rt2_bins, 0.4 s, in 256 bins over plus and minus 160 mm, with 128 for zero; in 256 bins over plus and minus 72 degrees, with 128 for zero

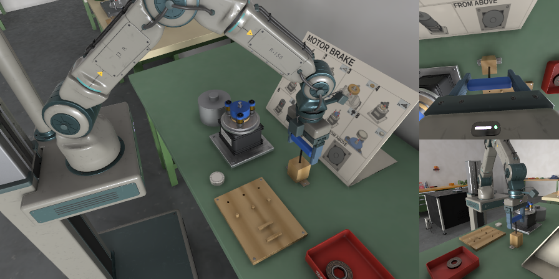R 610 -177 117, 0 1 -100, 16 -99 -1, 84. Base. Camera 247 -672 737, 15 70 -70, 95 -29 -8

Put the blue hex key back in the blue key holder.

0 129 128 121 128 128 128 83 128 128 128
